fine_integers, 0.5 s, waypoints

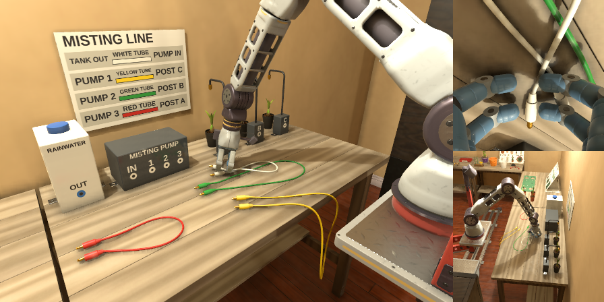R 847 140 4, 11 17 -98, -77 64 3, 21, tips 18 -19 130, 18 18 129, -18 18 131, -18 -18 130. Base. Camera 205 622 443, 72 -56 -42, -62 -78 -2
84665,14041,364,-12520,26922,1647,2072,1842,-1877,13034,1842,1795,12924,-1842,1826,13070,-1842,-1842,13042,0,0,0

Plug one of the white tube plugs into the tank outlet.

84696,14043,414,-12104,26580,1467,2490,1842,-1895,13035,1842,2196,13164,-1842,1799,13064,-1842,-1815,13035,0,-21,2
